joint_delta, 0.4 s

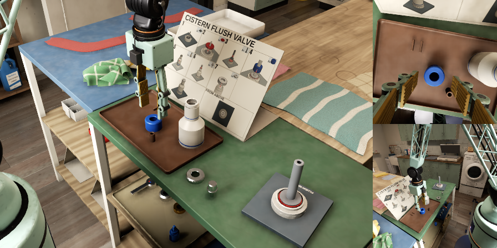R joints -5 31 130 1 20 10, 599 55 94, 0 1 -100, -10 -99 -1, 78. Torso joints 155. Camera -86 -675 793, 60 52 -61, 66 -76 0

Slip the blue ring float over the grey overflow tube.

R499538508504454497500
